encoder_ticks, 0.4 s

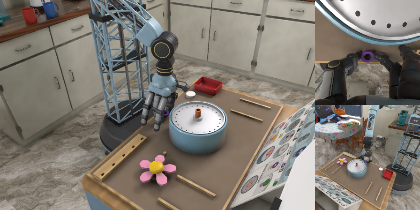R joints 70 87 50 97 85 -51 -70, 597 -350 40, 0 -4 -100, 14 -99 4, 31, tips 0 -28 175, 30 94 176, 0 26 178, -30 96 176. Torso joints 782. Camera 1179 -950 666, -59 57 -58, 71 70 -4
2841,3041,2612,3147,3016,1472,1257,31,0,-28,175,30,94,176,0,26,178,-30,96,176,782

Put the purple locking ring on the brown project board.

2840,3044,2610,3145,3014,1475,1257,17,0,-20,173,30,94,176,0,13,173,-30,95,176,782
